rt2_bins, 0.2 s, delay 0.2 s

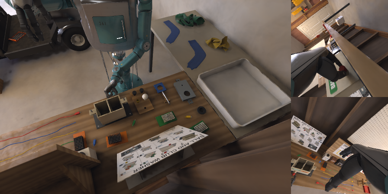R 545 -153 588, 0 0 -100, 100 0 0, 96, tips 15 -12 123, 21 106 124, 4 106 125. L 530 -26 37, 94 31 -17, -31 95 0, 8, tips 15 -30 124, 16 -62 125, 7 -45 63. Base. Camera 1021 149 863, -51 5 -86, 10 100 0

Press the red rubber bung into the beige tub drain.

0 128 128 128 128 128 128 0 128 128 128 128 128 128 128 128 128 130 128 128 128 128 128 255 128 128 128 128 128 128 128 128 128 128 128 128
